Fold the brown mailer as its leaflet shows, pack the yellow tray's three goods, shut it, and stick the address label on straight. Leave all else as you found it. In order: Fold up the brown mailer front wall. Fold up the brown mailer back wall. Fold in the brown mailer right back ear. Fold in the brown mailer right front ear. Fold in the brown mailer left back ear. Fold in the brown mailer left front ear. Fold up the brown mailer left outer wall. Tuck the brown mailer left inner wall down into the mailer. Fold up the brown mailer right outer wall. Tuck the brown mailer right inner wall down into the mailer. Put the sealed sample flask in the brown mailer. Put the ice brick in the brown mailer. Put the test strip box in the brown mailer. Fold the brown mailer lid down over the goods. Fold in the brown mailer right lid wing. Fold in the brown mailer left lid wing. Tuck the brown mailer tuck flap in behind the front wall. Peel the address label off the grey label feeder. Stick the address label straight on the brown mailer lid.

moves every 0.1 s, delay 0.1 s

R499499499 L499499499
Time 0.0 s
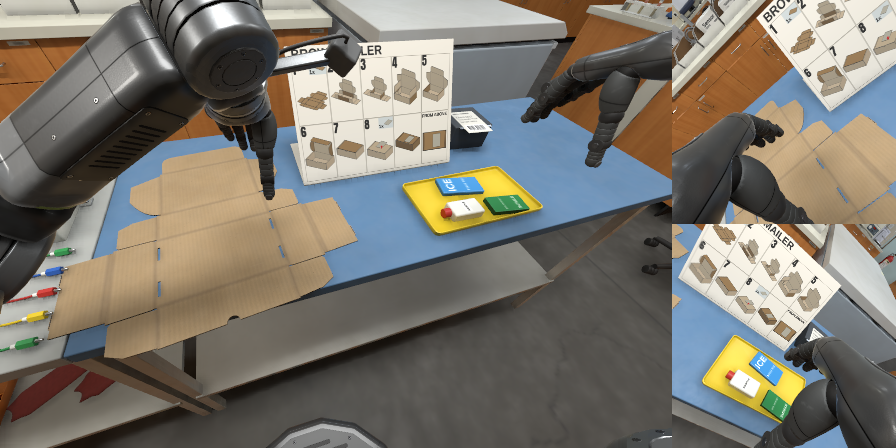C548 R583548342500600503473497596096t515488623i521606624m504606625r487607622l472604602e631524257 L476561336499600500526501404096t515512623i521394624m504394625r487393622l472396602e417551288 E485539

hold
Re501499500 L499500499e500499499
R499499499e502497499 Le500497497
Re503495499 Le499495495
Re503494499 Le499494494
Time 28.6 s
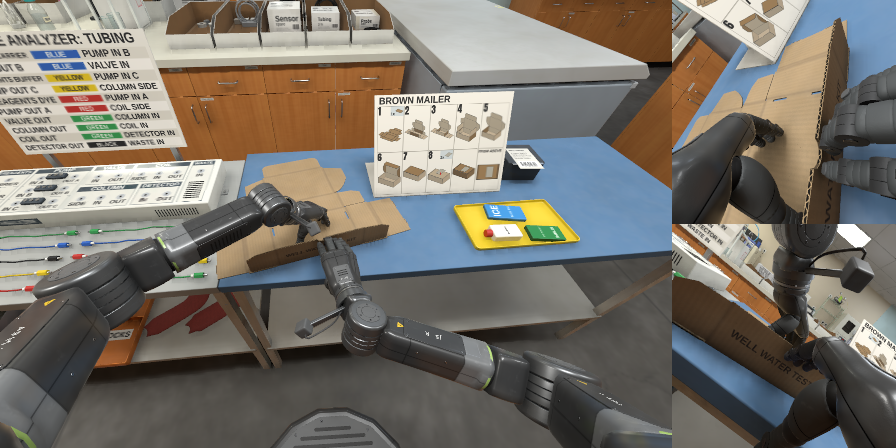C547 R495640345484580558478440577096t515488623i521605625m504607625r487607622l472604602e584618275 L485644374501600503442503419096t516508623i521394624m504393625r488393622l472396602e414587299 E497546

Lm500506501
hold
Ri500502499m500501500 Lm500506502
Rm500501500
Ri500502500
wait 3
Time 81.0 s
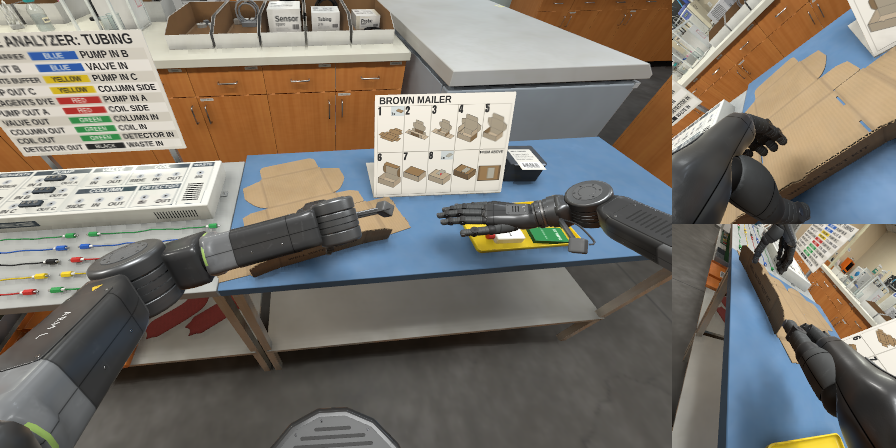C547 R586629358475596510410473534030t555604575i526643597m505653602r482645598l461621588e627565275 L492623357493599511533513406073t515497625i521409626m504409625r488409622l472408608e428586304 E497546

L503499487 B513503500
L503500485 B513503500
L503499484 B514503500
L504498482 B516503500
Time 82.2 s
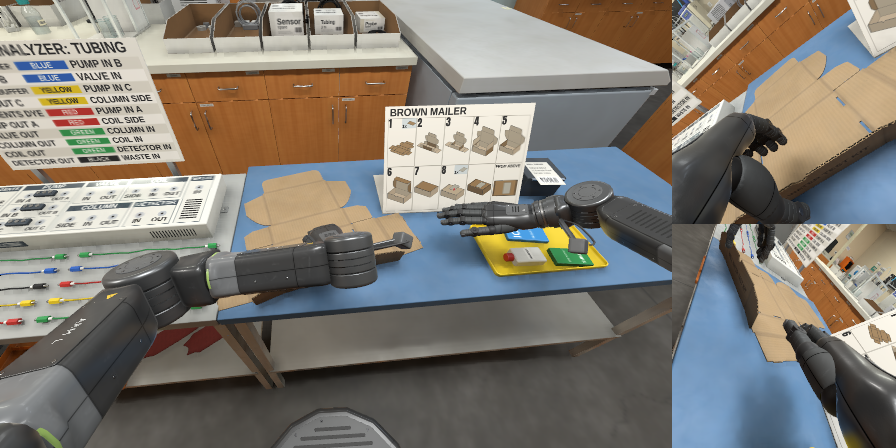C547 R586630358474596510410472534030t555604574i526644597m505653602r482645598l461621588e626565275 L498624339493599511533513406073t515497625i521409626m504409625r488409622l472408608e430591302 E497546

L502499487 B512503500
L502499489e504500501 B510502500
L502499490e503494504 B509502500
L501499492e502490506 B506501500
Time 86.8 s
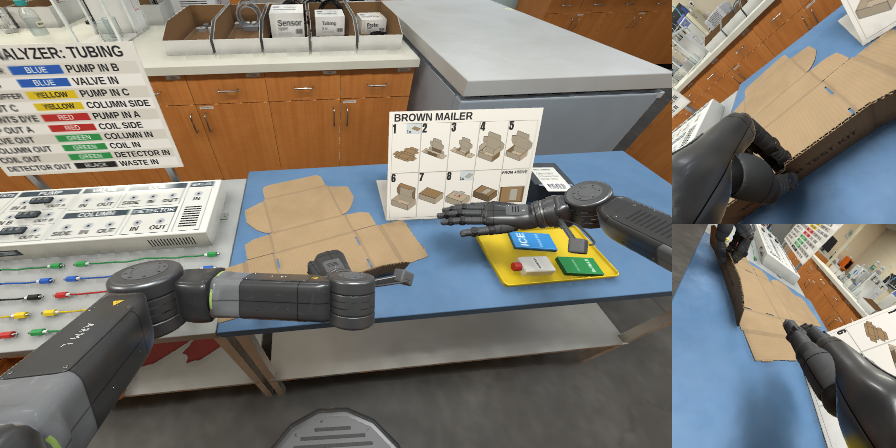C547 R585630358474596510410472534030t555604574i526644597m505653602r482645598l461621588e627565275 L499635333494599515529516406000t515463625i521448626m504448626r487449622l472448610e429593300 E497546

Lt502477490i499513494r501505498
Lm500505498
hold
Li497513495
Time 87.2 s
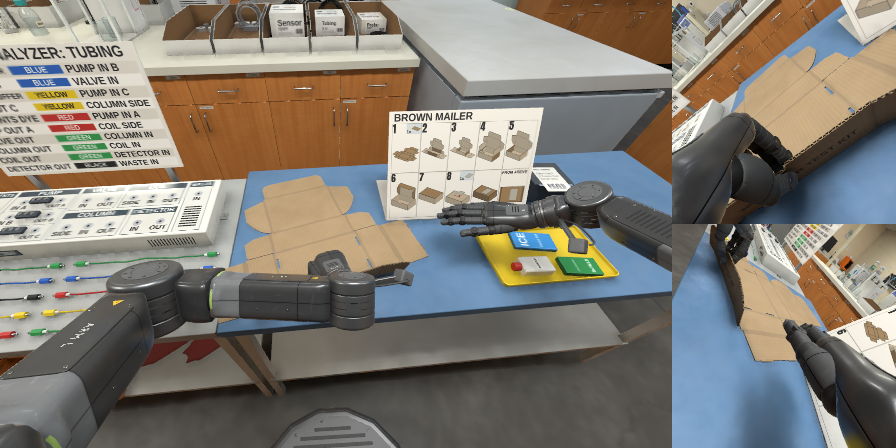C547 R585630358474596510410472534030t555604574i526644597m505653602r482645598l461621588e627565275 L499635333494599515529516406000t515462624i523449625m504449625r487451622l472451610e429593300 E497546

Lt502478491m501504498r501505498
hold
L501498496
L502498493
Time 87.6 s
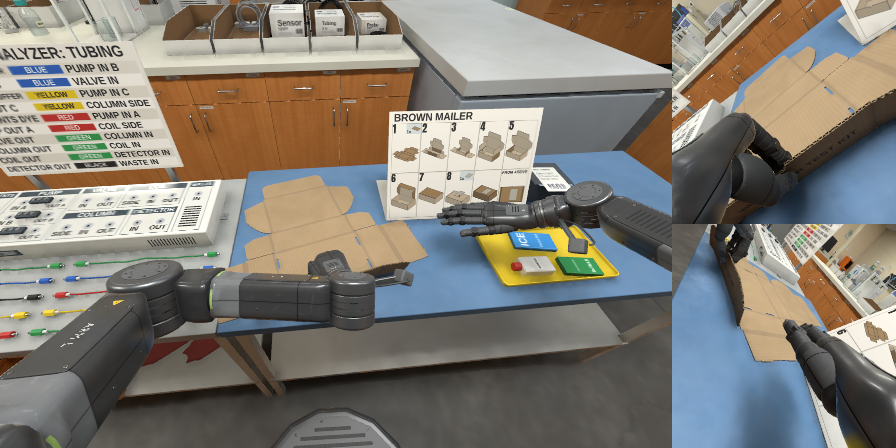C547 R585630358474596510410472534030t555604574i526644597m505653602r482645598l461621588e627565275 L499635333494599515529517406000t515462624i521449626m504449625r487451623l472451610e429593300 E497546

L505498489500501499500e505500501
L506499486500502500500e505500501
L506499483500503500500
L504499482500503500500
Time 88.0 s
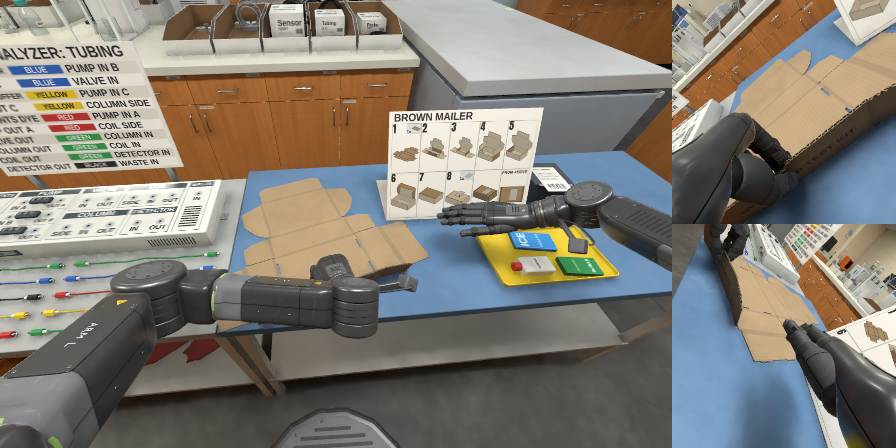C547 R585630358474596510410472534030t555604574i526644597m505653602r482645598l461621588e627565275 L502635329495599516527517405000t515462624i521449626m504450625r487452622l472451610e431594300 E497546

L502500482500503500500
L500499482500504500500
L499499483500505500500
L497499483500506500500
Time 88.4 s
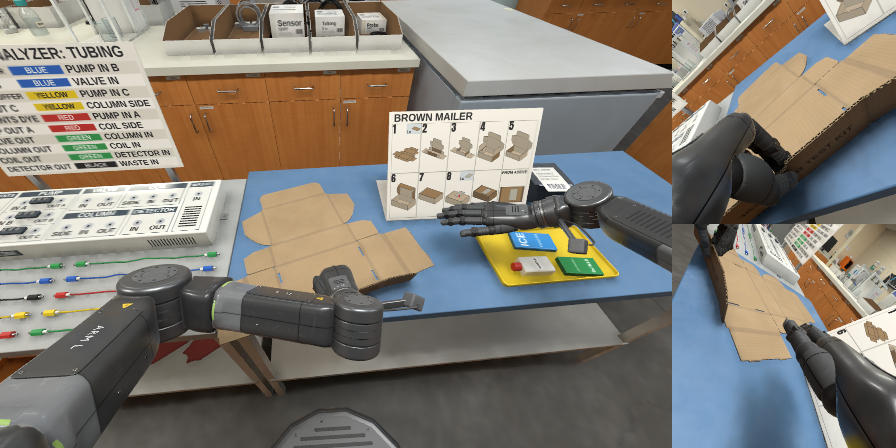C547 R585630358474596510410472534030t555604574i526644597m505653602r482645598l461621588e626566275 L503635322495599516522517404000t516462624i521449626m504450624r487453622l472451610e431595299 E497546

L497499483500506500500
L496499483500505500500t501477491i499514494m500502499r501503498e495499500
L496499485500505500500
L495500487500505500500
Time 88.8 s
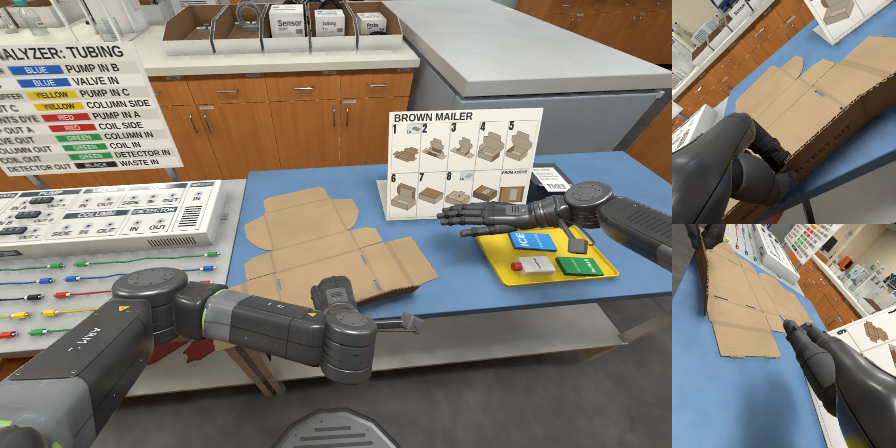C547 R585630358474596510410472534030t555604574i526644597m505653602r482645598l461621588e627566275 L502635316497599517515517403000t516462624i522448626m504450624r487454621l472451610e429595299 E497546

L495500488499506500500
L494499488499506500500t499478490i497516493
L495499490500505500500
L496499492500503500500
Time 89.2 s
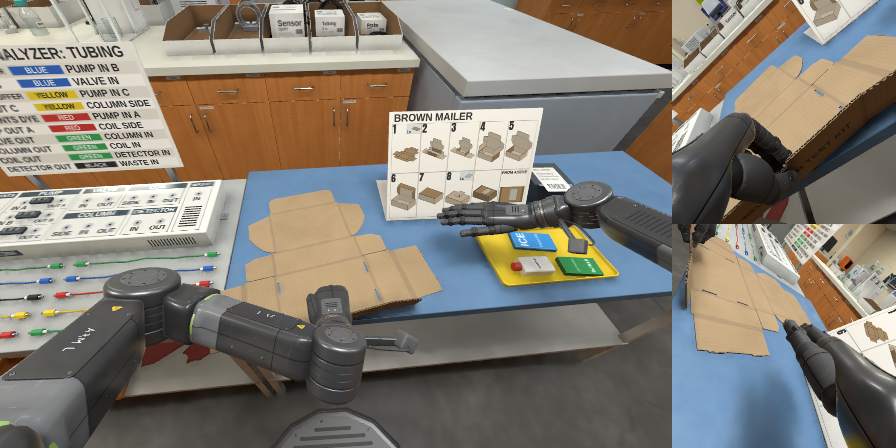C547 R585630358474596510410472534030t555604574i526644597m505653602r482645598l461621588e627566275 L500635312498599516508516402000t517462624i524448626m504450624r487454621l472451610e426595298 E497546

L497500496500502500500
L498499498
hold
Li492515493m500501500
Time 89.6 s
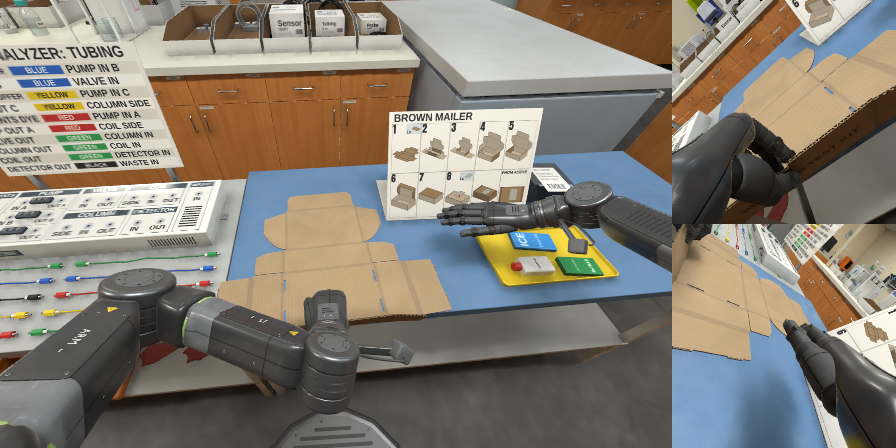C547 R586630358474596510410472534030t555604574i526644597m505653602r482645598l461621588e627566275 L500635310498599517505517402000t518463624i527450625m504450624r487453621l472451610e425595298 E497546

hold
L499497500
L499494500
L499490500i496515493r502505497
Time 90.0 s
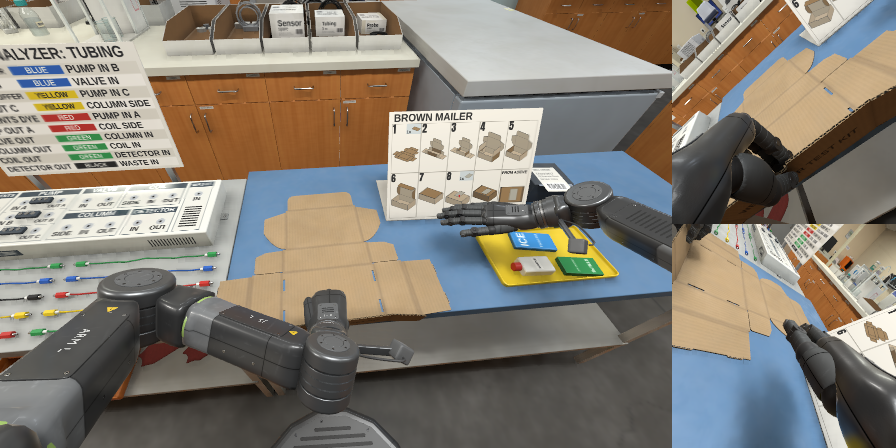C547 R585630358474596510410472534030t555604574i526644597m505653602r482645598l461621588e627566275 L500635310498599517505517402000t516463624i523450626m504450625r487452622l472451610e425595298 E497546

L500487500
L500484500
L499482500m500502499r501504498e504492506
L499482499e504487509
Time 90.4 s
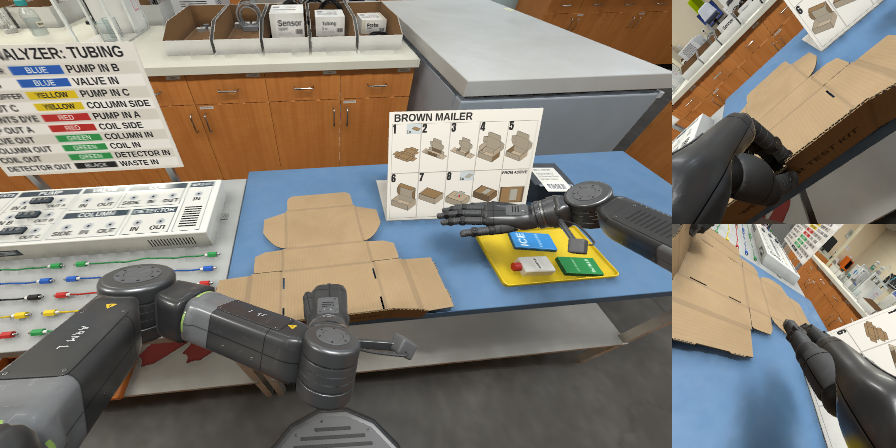C547 R586630358474596510410472534030t555604574i526644597m505653602r482645598l461621588e627566275 L500630311498599517505517402000t516463624i524450626m504450625r488452621l472451610e425594299 E497546

L499482500e505479513
L499482500e506473516
L499482500e506470516
L499483500e506471514
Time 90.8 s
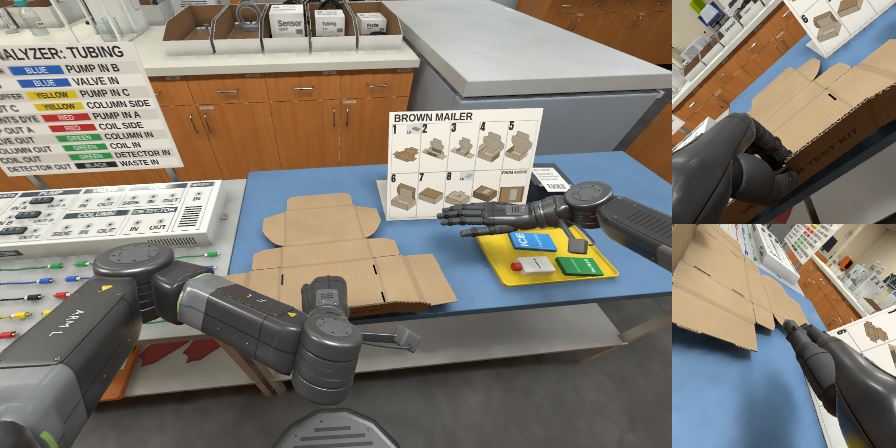C547 R586630358474596510410473534030t555604574i526644597m505653602r482645598l461621588e627566275 L500622311498599517505517402000t516462624i524450626m504450625r488452622l472451610e427584305 E497546

L499482500e505473512
L499483500e504476510
L499482500e504478508
L499482500t498477491i496516493e503479507
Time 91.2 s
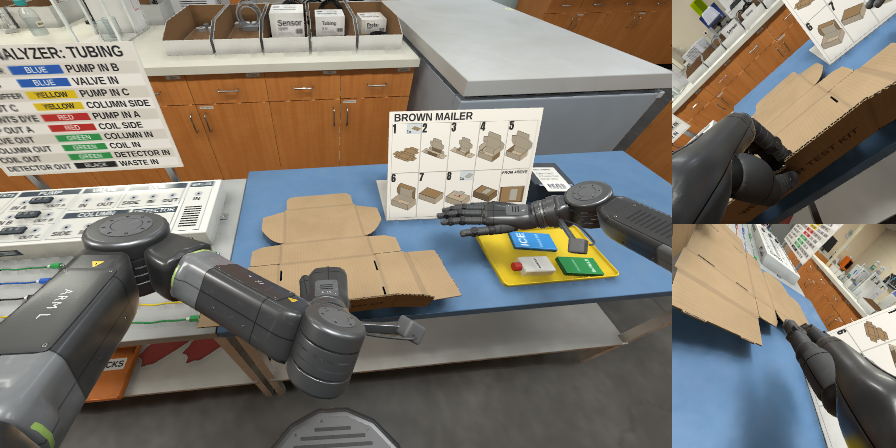C547 R585630358474596510410472534030t555604574i526644597m505653602r482645598l461621588e627565275 L500616311498599517505517402000t516462624i524450626m504450625r488452622l472451610e429574309 E497546

L499482500e504479506
L499484500e503482505
L499487500t501477490i501513494m501503498e502486504
L499491500i502512495e502492502
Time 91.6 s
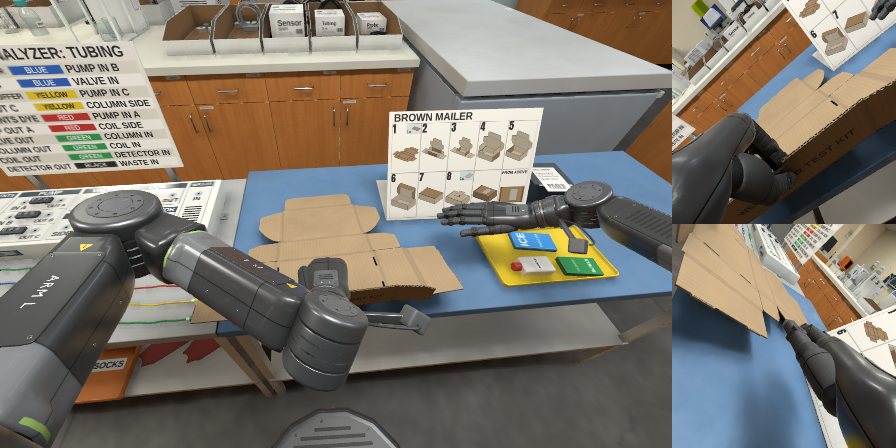C547 R585630358474596510410472534030t555604574i526644597m505653602r482645598l461621588e627565275 L499610311498599517505517402000t513462624i519449626m504449625r488451622l472451610e429567311 E497546

L499495499e501496501
Lt501478491i498515494m500503499
L499499499
hold
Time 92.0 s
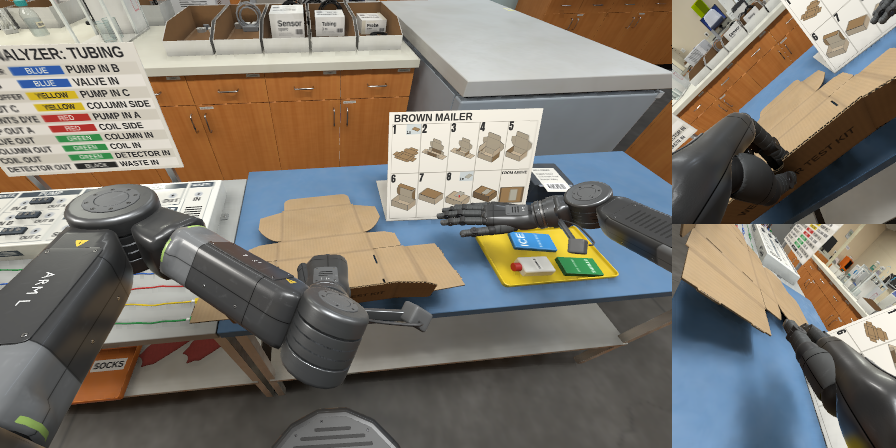C547 R586630358474596510410472534030t555604574i526644597m505653602r482645598l461621588e626566275 L500609312498599517505517402000t514461624i517449626m504449625r488451622l472451610e429566311 E497546

R499499500 Lt502478491i503512495
R497502502500499500500
R494506505500498500500
R490511509500496500500 Li499516493m500503498r500504498
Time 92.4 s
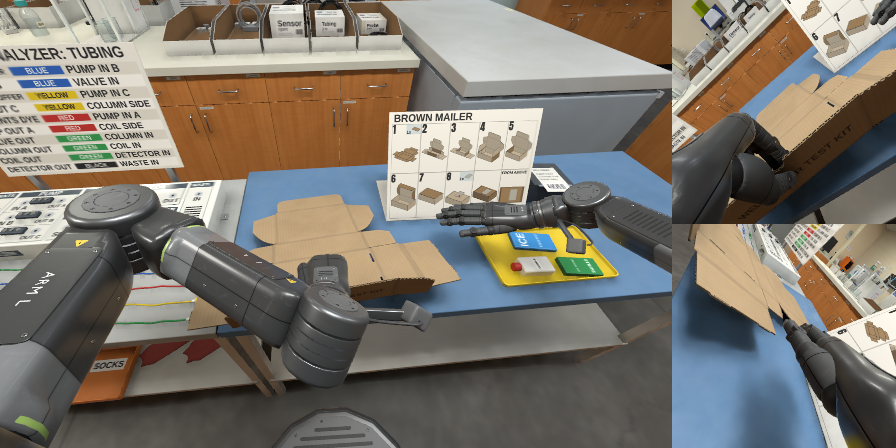C547 R585631359474596510410472533030t555604574i526644597m505653602r482645598l461621588e625567277 L499609312498599517505517402000t515461624i522448626m504449625r488452622l472451610e429566311 E497546

R487515513500495500500
R485517514500494499500 Li496518492
R484517512500494499500 Li493519491m500502499
R484516510500494499500 Li494517492r501505497l501502499
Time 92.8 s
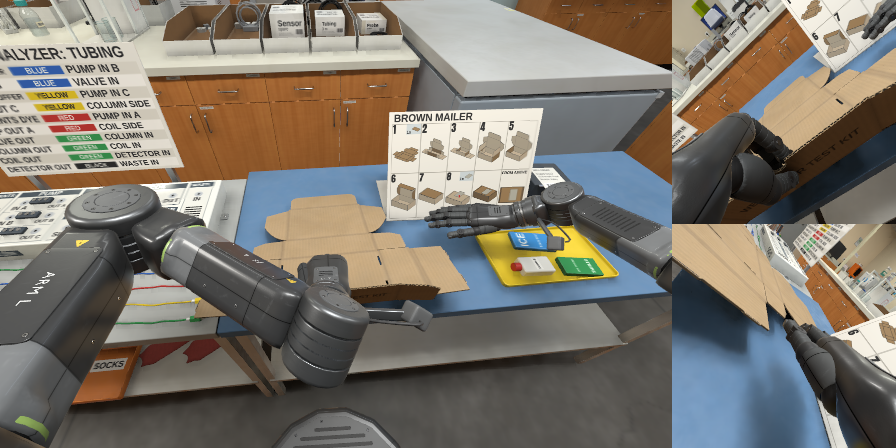C547 R579638364474596508407473526030t555604574i526644597m505653602r482645598l461621588e619572285 L500609312498599517505517402000t516462624i522449626m504449625r487451622l472450610e429566311 E497546

R483516508500494500500 Li497515493r501506497
R481516507501494500500 Li499514494r501505498
R479516505501495501500 Li498515493
R478515503501497502500 Li496517492
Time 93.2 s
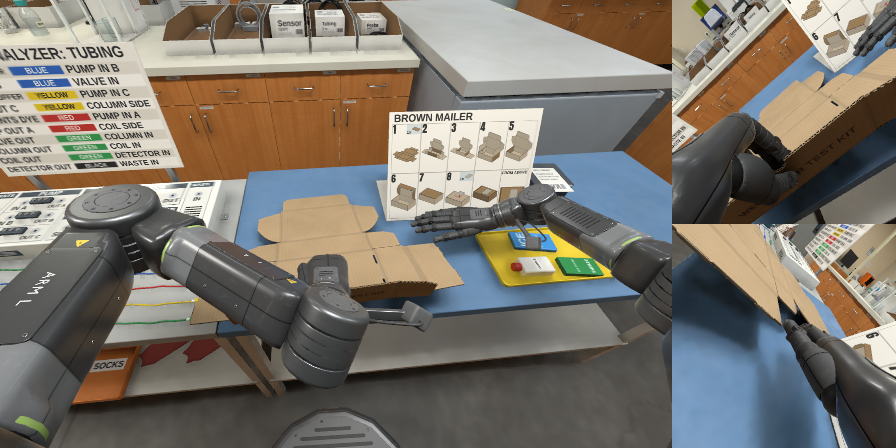C547 R572645367473596506406472519030t555604574i526644597m505653602r482645598l461621588e611577292 L500609312498599517505517402000t514461624i518448626m504449625r487452621l473452609e430566311 E497546

R478514502501498503500 Lt502478491i501514495
R477513501501498504500t501500500
R476512501501498504500
R475512500501499503500
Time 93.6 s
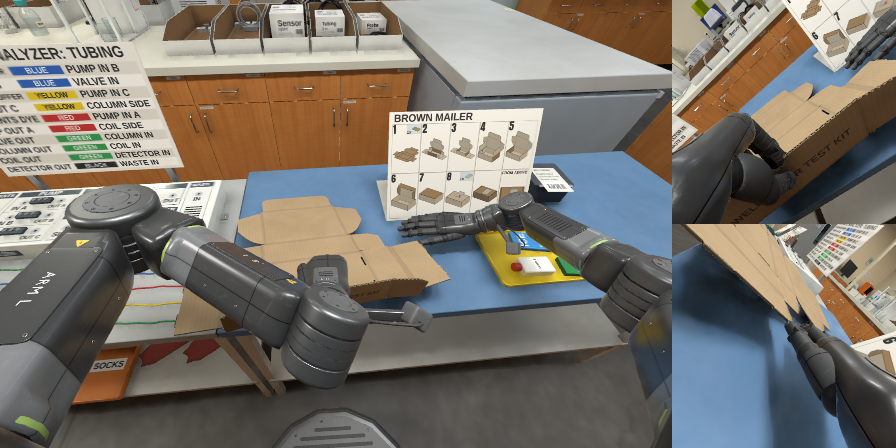C547 R564651368468595506407467516029t552605575i526644597m505653602r482645598l461621588e605582295 L499609311498599516505516401000t513462624i519448626m504450625r488453621l473452609e430566311 E497546

R473511500501498503500t503500499
R473509500501498504500
R472507501501498504500
R472505501502498504500t509498498
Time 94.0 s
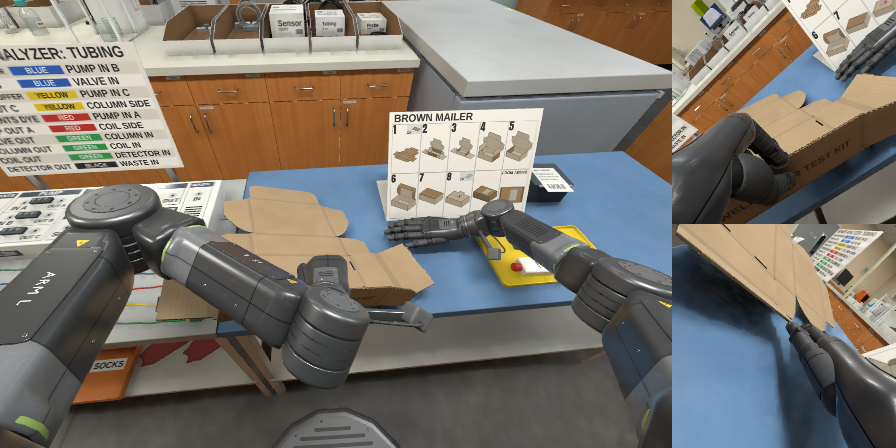C547 R555655369463593505409462515028t550606575i526644597m505653602r482645598l461621588e599587297 L499609311497599516505516401000t513462624i519448626m504450625r488454621l473452609e430566311 E497546

R471504501502497504500t507499498 Lt505477491i501515494r501502499
R472505500502498504500t507498498
R474504501501498503500t500499500
R474503500501499503500t499500501 Lt503476490r500501500
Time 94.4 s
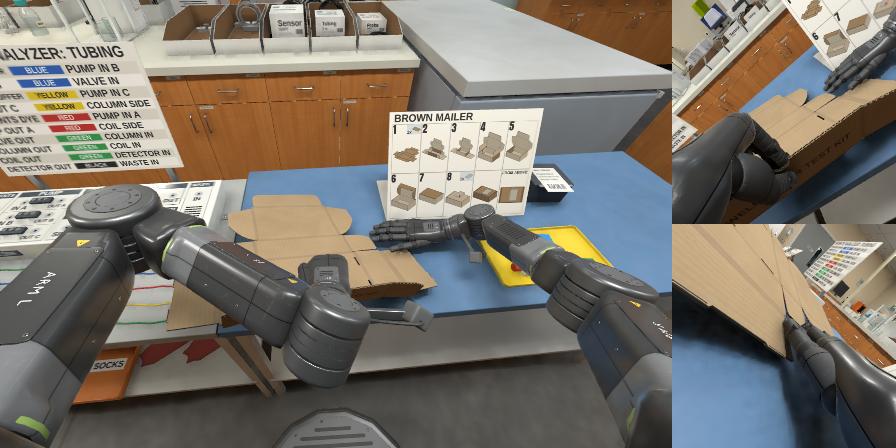C547 R545657369458590506410457512030t557604573i526643597m505653602r482645598l461621588e594590298 L500609312498599517505517402000t515462624i520448626m504450625r488454621l473452609e430566311 E497546

R472502500501498503500i501500500 Lt502477490i499516493
R477502499t501500501
R483501499500499501500t499500501
R491500498500500501500t501499500
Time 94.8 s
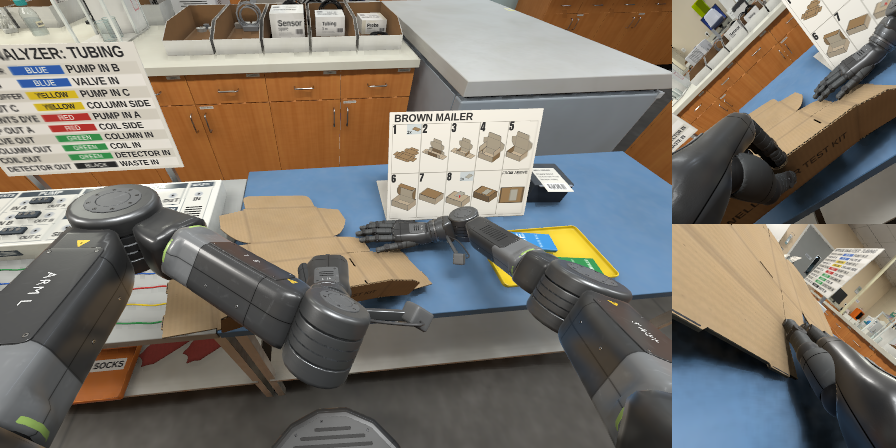C547 R536658370455589505412454510030t556604574i527644597m505653602r482645598l460621588e589592300 L500609312498599517505517402000t514461624i516447626m504450625r488454621l473452609e430566311 E497546

Rt498501500
Rt502499500
Rt501500500
Rt502499500
R501497500
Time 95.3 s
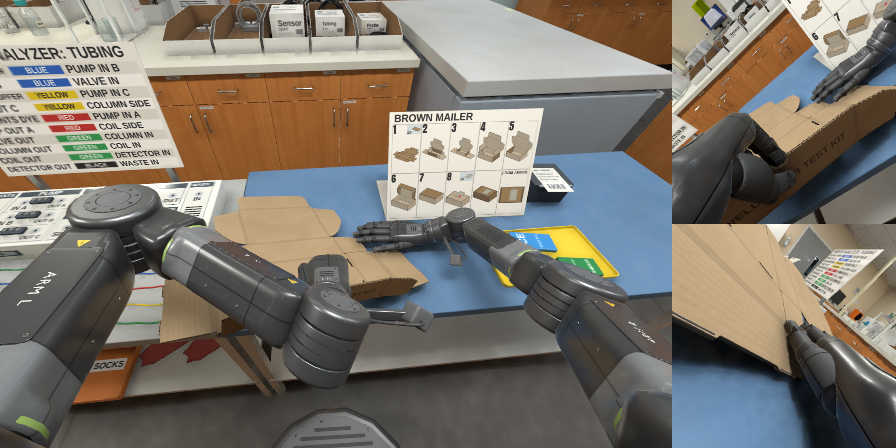C547 R535658370454588505412453510029t554604575i527644597m505653602r482645598l460621588e588593300 L500609311498599517505517402000t514461624i516447626m504450625r488454621l473452609e430566311 E497546

R506494501t503499499
R514491502
R522489502
R526488502500501498500t500500501
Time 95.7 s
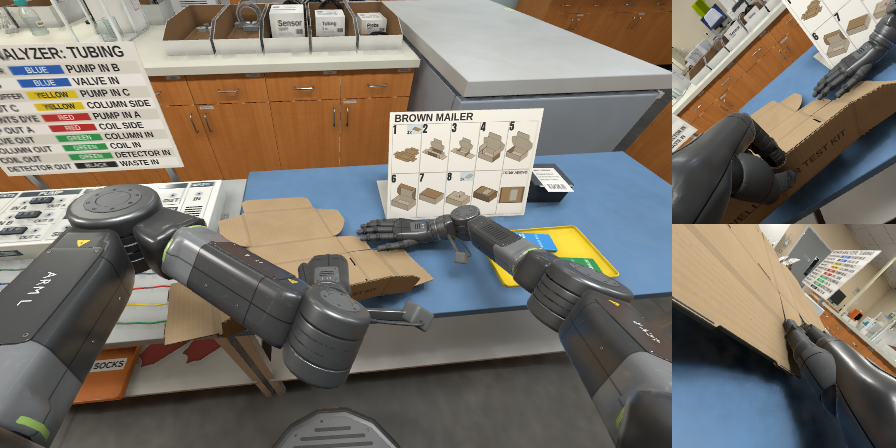C547 R540656370454589505412454510030t557603574i527644597m505653602r482645598l460621588e590591300 L500609312498599517505517402000t514460624i516447626m504449625r488454621l473452609e430566311 E497546

R527488502500502497500t499500500
R527490502500502497500
R527492501500502497500 Lt503479491i503518493
R527493501499502497500
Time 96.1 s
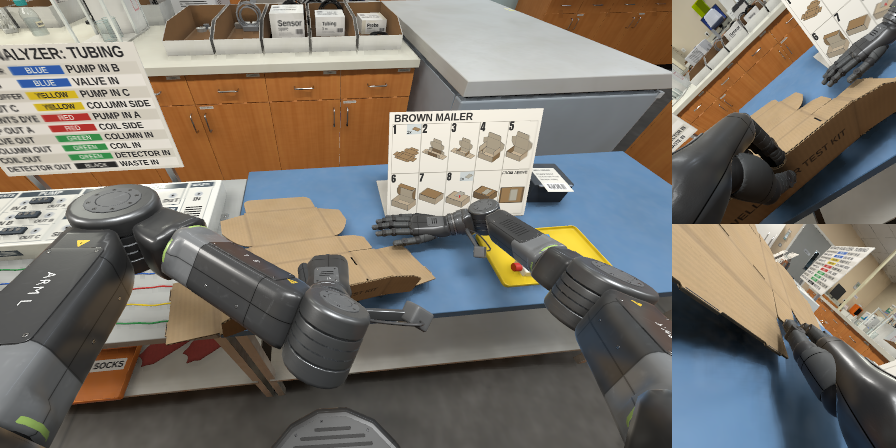C547 R551653371457590506411457512030t555604574i527644597m505653602r482645598l460621588e595589299 L500609312498599517505517402000t514460624i517447626m504449625r488454621l473452609e430566311 E497546

R528493501499502496500
R529494501499502496500t500501500
R529494500500502497500
R528495499500502497500l500499500
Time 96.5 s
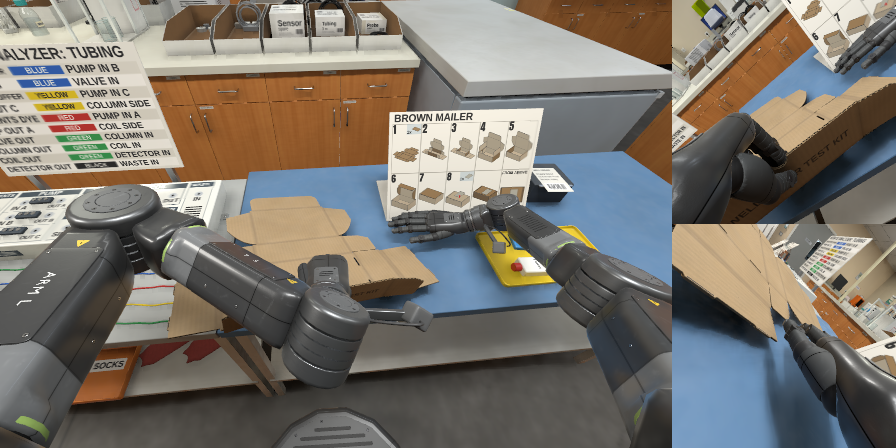C547 R561651372461592506409461515030t556604574i527644597m505653602r482645598l460621588e597587298 L500609312498599517505517402000t515461624i519447626m504449625r488453622l473452609e430566311 E497546

R530496500500503497500
R526497500499502497500t501499500
R521498500l499504495
R511498499500501498500t500500501 Lt501479490i500518492m500501499r500501500
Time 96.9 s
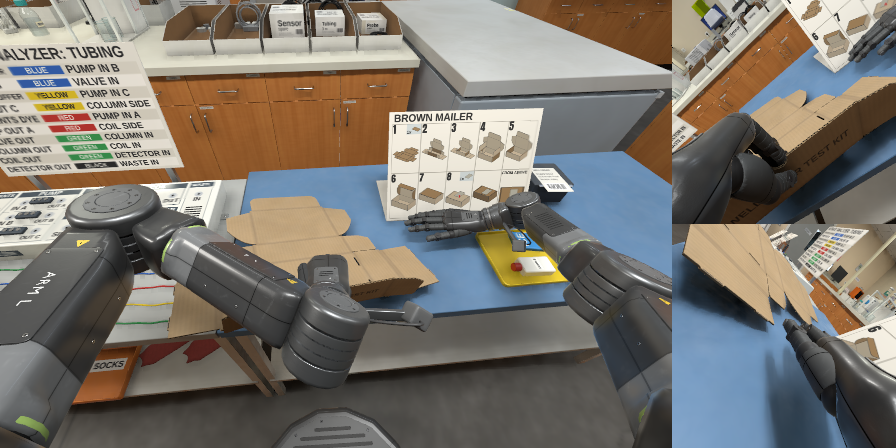C547 R572650373465593507408464518030t556604574i527644597m505653602r482645598l461618591e599585298 L500609312498599517505517402000t515461624i519447626m504449625r488453622l473452609e430566311 E497546

R505499498
R501498498
Lt498478490i496515493m500501500
Li495512495r501504498
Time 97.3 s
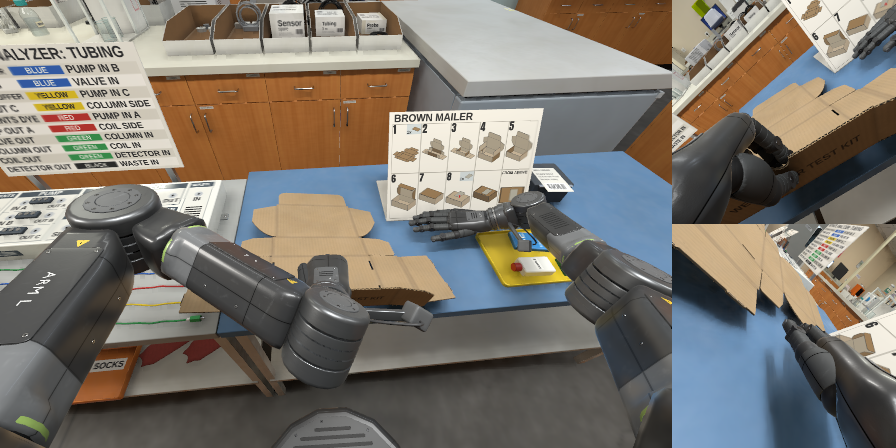C547 R574650372466594508408465518030t556604575i527644597m505653602r482645598l460621588e599584298 L500609312498599517505517402000t517462624i525450625m504449625r487451623l472451609e430566311 E497546

hold
L498498499500500499500e499496501
L498498499500500498500t499478491i498515493r501504497l503501499e497492501
L498496499501500496500e495490501
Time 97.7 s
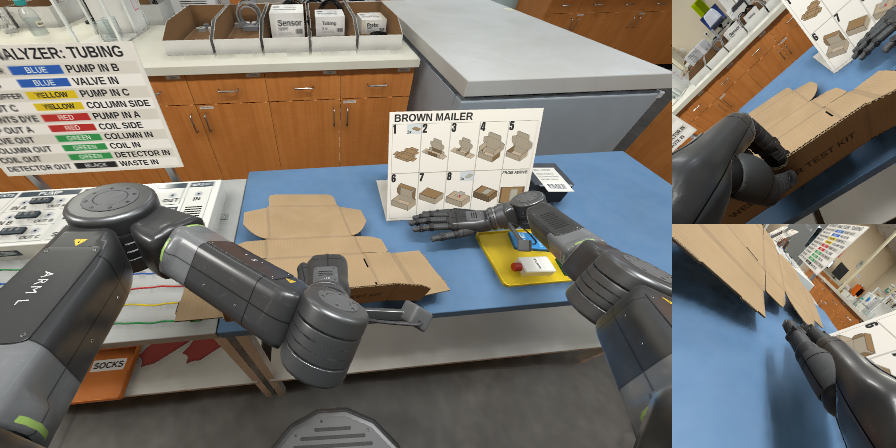C547 R574650372466594507408465518030t556604575i527644597m505653602r482645598l460621588e600584298 L499609311500599516505516402000t516461624i523448626m504449625r487452622l473452609e429564311 E497546

L498494500501500495500e493489500
L498494500501500494500r500502499l499499500e492490500
L498495500500500494500i492511495e492489500
Re498498503 L498496499501500494500e492490499
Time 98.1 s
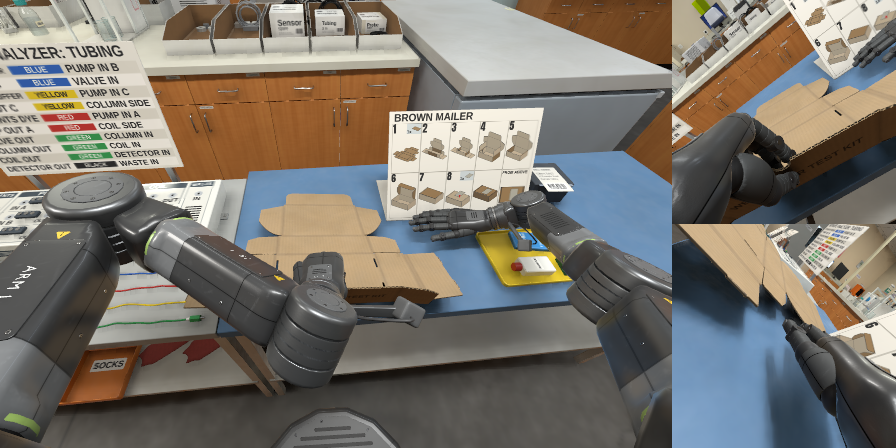C547 R574649372466594508408465518030t556604575i527644597m505653602r482645598l460621588e600584298 L499607312506598518507517402000t517463624i527451625m504449625r487451622l474450609e427561311 E497546

L498495499501500495500i494513494r501505498l501501500e492490499
L497494499501500495500e491494498
L497496499500500495500m500503499r501505497l499500500e491499498
L498496499500500495500e492501498
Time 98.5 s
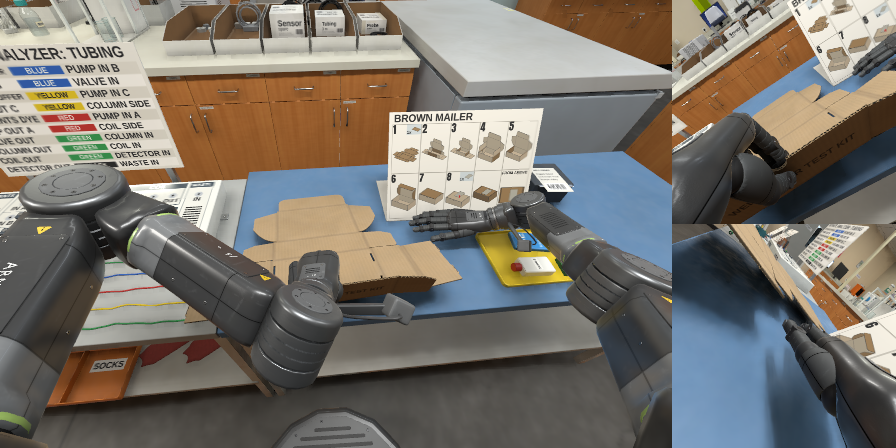C547 R574650372466594507408465518030t556604575i527644597m505653602r482645598l460621588e599584298 L499606312513597518508518402000t514461624i519448626m504448626r487451622l474451609e423558311 E497546

hold
L499498499500500498500
hold
hold
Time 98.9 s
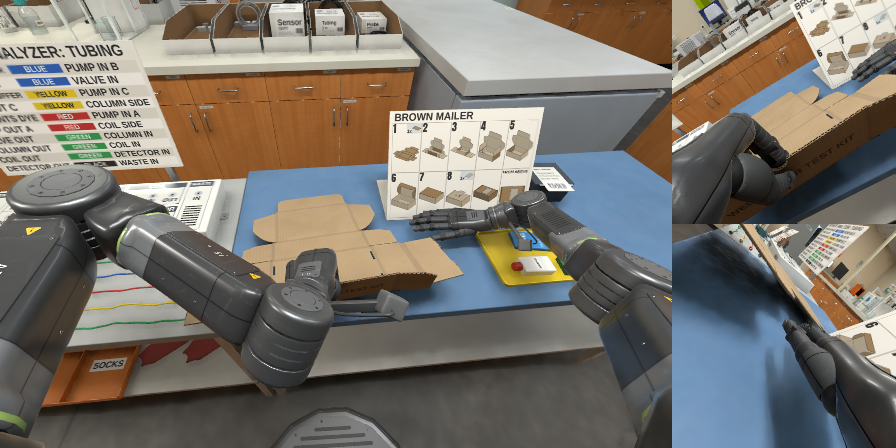C547 R574649372466594508408465518030t556604575i527644597m505653602r482645598l460621588e600584298 L499605312517597518508517402000t514461624i519448626m504449626r487451622l472450609e421558310 E497546

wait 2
R496501498
R493504497
R488507496500500501500
R485509496
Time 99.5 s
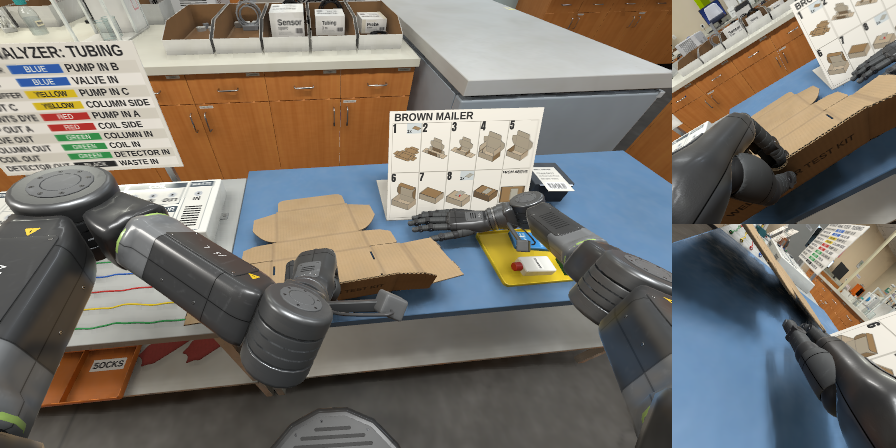C547 R573651372466594508408465518030t556604575i527644597m505653602r482645598l460621588e600585297 L499605312517597518508517402000t514461624i519448626m504449626r487451622l472450609e421558310 E497546

R482510496500500501500
R482509497
R481508497501499502500
R480506497
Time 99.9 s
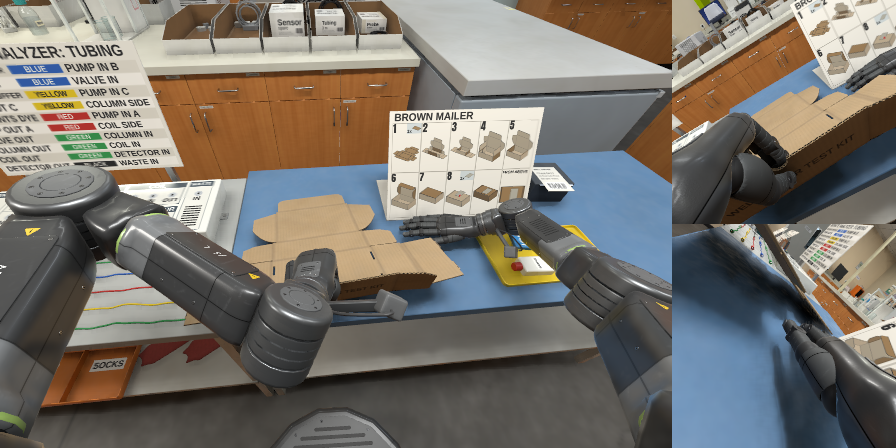C547 R566655371465593507409464519030t556604575i527644597m505653602r482645598l460621588e599588297 L499605312517597518508517402000t514461624i519448626m504449626r487451622l472450609e421558310 E497546

R479505498501499502500
R480504497500499502500
R480504497500499503500e494503502
R479503498501499503500e494503502
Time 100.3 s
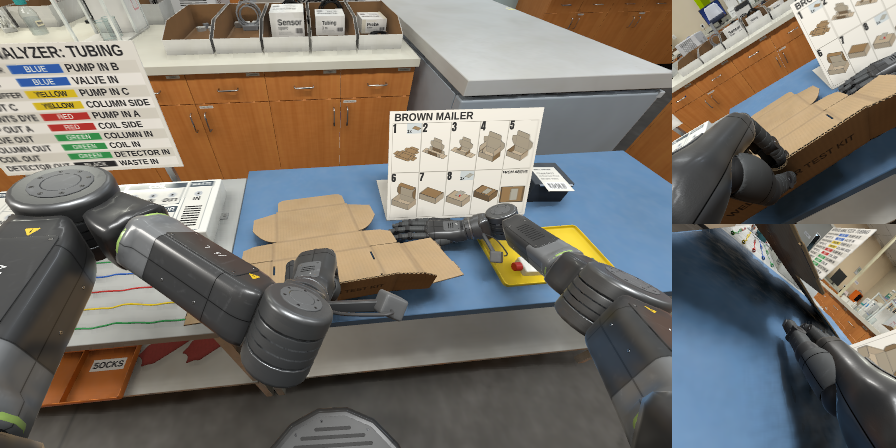C547 R559657370461592507410461517030t556604575i527644597m505653602r482645598l460621588e597590297 L499605312517597518508517402000t514461624i519448626m504449626r487451622l472450609e421558310 E497546

R478502499501499503500e493503502
R479501499501499502500e492505502 Lt502479491r501503499
R479500499501499502500
R478500499501498502500
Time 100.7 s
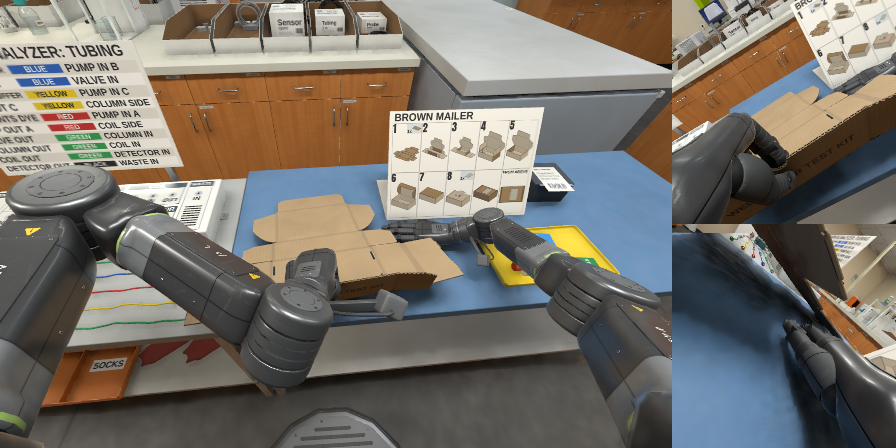C547 R551659370458591507411458515030t556604575i527644597m505653602r482645598l460621588e595591297 L499605312517597518508517402000t514461624i519448626m504449626r487451622l472450609e421558310 E497546

R478500498
R479500498500498501500
R479500499500498501500
R479500499500498502500
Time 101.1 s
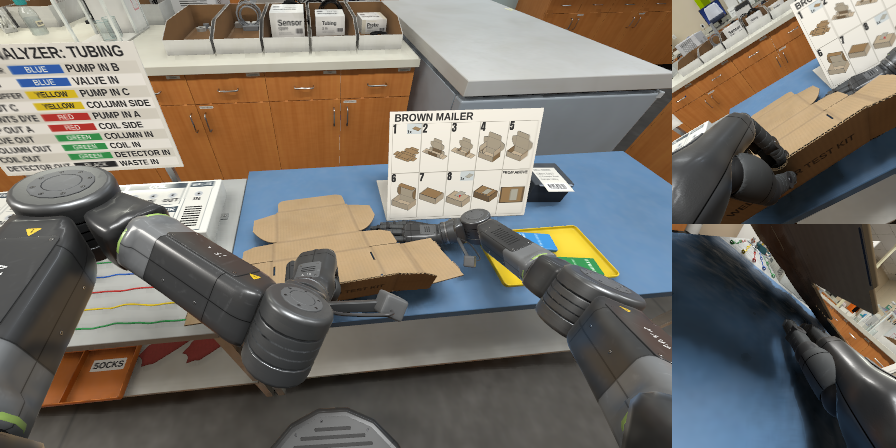C547 R542659370456590507411456513030t556604575i527644597m505653602r482645598l460621588e590593298 L499605312517597518508517402000t514461624i519448626m504449626r487451622l472450609e421558310 E497546

R480499499500498501500
R479499498500498501500
R482499499
R486499499
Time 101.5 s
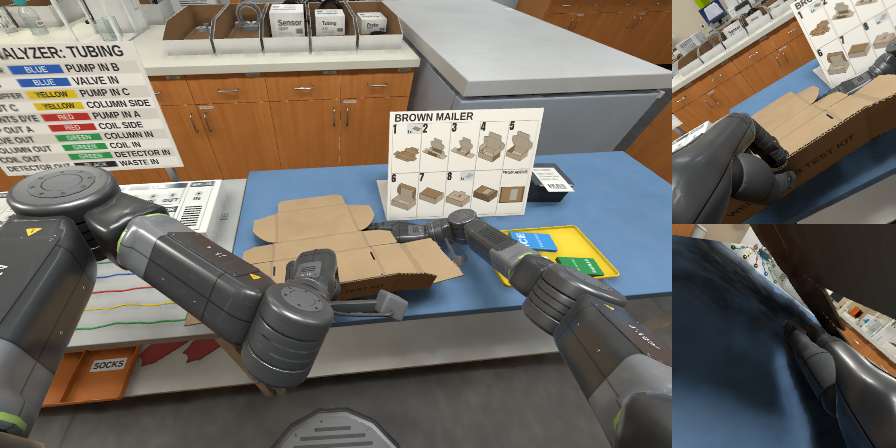C547 R534660369454589505412454510030t556604575i527644597m505653602r482645598l460621588e587594300 L499605312517597518508517402000t514461624i519448626m504449626r487451622l472450609e421558310 E497546

hold
R497498499501499500500
hold
hold
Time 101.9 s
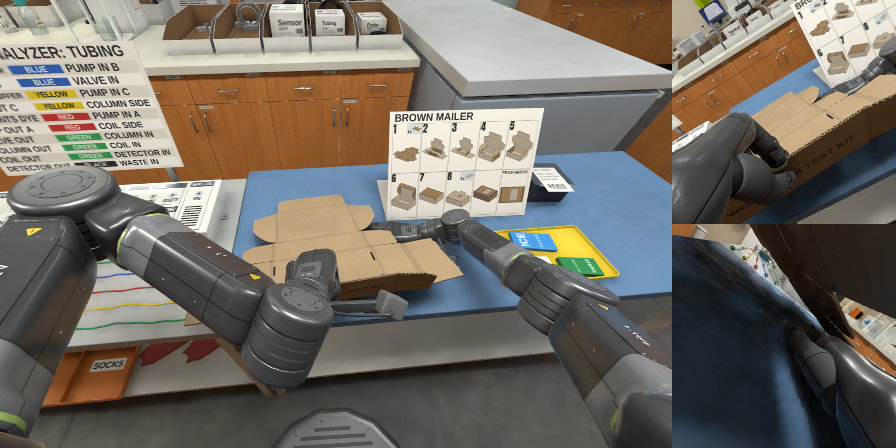C547 R532660369454589506412454509030t556604575i527644597m505653602r482645598l460621588e586595300 L499605312517597518508517402000t514461624i519448626m504449626r487451622l472450609e421558310 E497546

hold
R500499499 L500501498
L501505497501501500500
R501499499 L502510497
R502499499 L503513498500502500500
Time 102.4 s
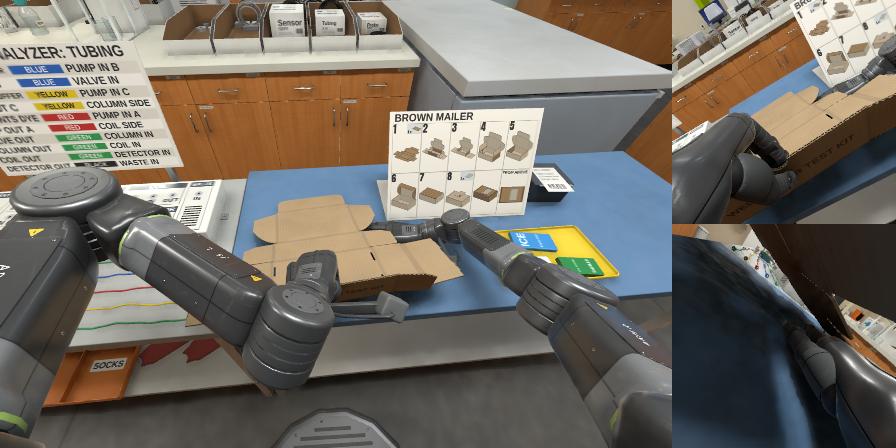C547 R532660370454589506412454509030t556604575i527644597m505653602r482645598l460621588e586595300 L500607311517597519508518402000t514461624i519448626m504449626r487451622l472450609e422560310 E497546

R502499499 L503514498500502500500
R502499499 L503515497500503500500
R502499499 L502515497500503500500
R502499499 L501516497500503500500
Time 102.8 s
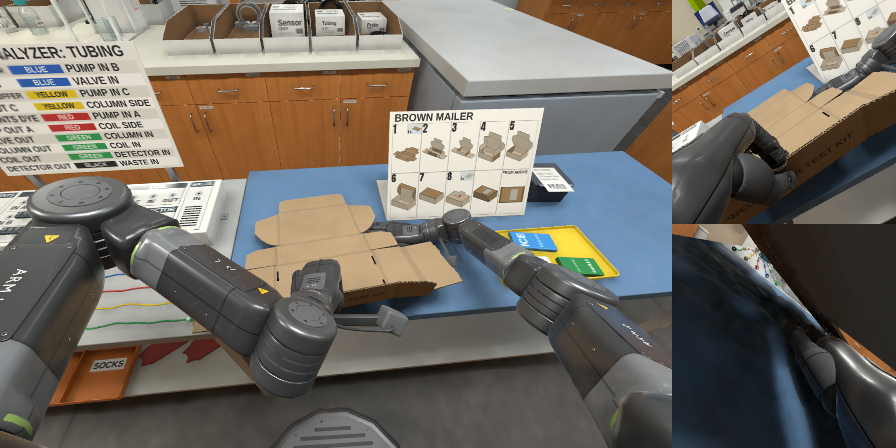C547 R533660370454589506412454509030t556604575i527644597m505653602r482645598l460621588e586595300 L501613311518597518505518402000t514461624i519448626m504449625r487452622l472450609e422563310 E497546

R502498499 L500516498e499506499
R502498499 L500516498500502500500
R502498499500500500500 L500514498
L500514498
